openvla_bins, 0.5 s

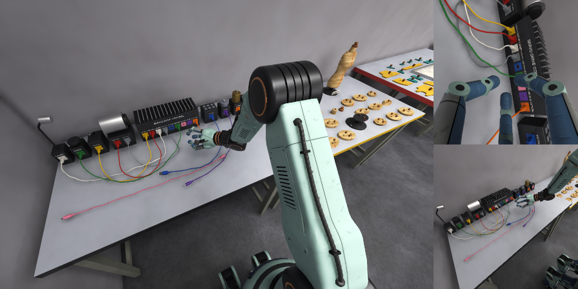R -119 -32 799, -80 -5 59, 21 -95 21, 24, tips 0 -19 146, 20 11 147, -16 10 147. Base. Camera 681, 0 -67 -75

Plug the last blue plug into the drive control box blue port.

82 182 103 119 99 70 44 128 128 128 128 128 128 128 128 128 128 128 128
